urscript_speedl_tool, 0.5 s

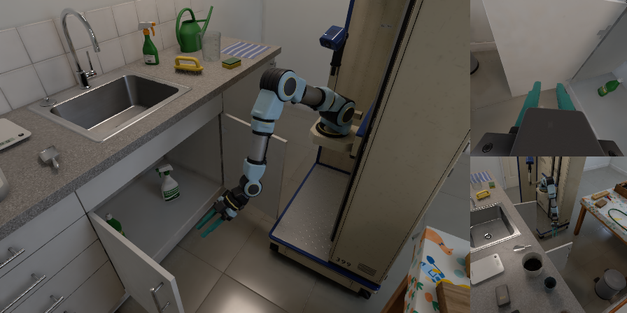R -130 853 643, -73 58 -37, -53 -13 84, 27. Camera 1502, -1 62 78, 100 1 0

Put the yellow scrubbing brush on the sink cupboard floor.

speedl(in_tool([-0.004, 0.171, -0.181, 0.01, -0.28, -0.13]), a=5)
rq_move(124)
